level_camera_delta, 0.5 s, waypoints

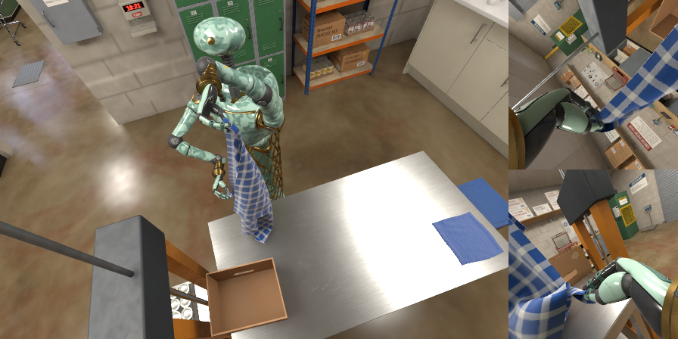R -232 987 515, 70 29 -65, -68 0 -74, 0, tips 11 34 105, 18 42 105, 3 38 105. L -113 419 408, 73 14 -67, 68 0 73, 0, tips 13 -34 105, 19 -43 106, 3 -38 105. Camera 1122, -9 83 55, 99 11 0

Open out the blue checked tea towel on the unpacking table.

R500500500t504524489i497484492m501493496 L500500500t502477490i496517492m501507496
